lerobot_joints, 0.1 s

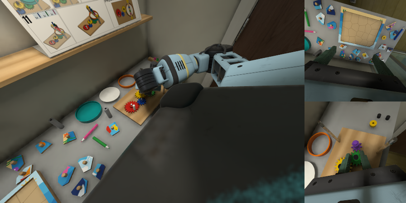R joints 85 68 -70 133 36 -110 -63, 434 -404 824, 32 -56 -77, -86 -50 0, 29. L joints 117 46 -61 105 94 -116 60, 490 249 1004, 0 0 -100, 0 100 0, 110. Torso joints 348. Base. Head -55 52. Camera 178 -61 1242, 36 -51 -78, -82 -58 0
{"right_j1.pos": 85.3, "right_j2.pos": 67.9, "right_j3.pos": -70.1, "right_j4.pos": 133.4, "right_j5.pos": 36.3, "right_j6.pos": -109.7, "right_j7.pos": -62.9, "right_grip.pos": 26, "left_j1.pos": 117.3, "left_j2.pos": 45.8, "left_j3.pos": -61.3, "left_j4.pos": 105.3, "left_j5.pos": 94.4, "left_j6.pos": -115.7, "left_j7.pos": 59.8, "left_grip.pos": 100, "t1.pos": 347.9, "forward.pos": 0.0, "left.pos": 0.0, "turn_left.pos": 0.0, "pan.pos": -54.6, "tilt.pos": 51.7}

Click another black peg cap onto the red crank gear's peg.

{"right_j1.pos": 86.9, "right_j2.pos": 73.2, "right_j3.pos": -66.6, "right_j4.pos": 133.6, "right_j5.pos": 43.3, "right_j6.pos": -105.7, "right_j7.pos": -67.5, "right_grip.pos": 26, "left_j1.pos": 117.3, "left_j2.pos": 45.8, "left_j3.pos": -61.3, "left_j4.pos": 105.3, "left_j5.pos": 94.4, "left_j6.pos": -115.7, "left_j7.pos": 59.8, "left_grip.pos": 100, "t1.pos": 347.9, "forward.pos": -0.1, "left.pos": 0.1, "turn_left.pos": 0.0, "pan.pos": -54.6, "tilt.pos": 51.7}
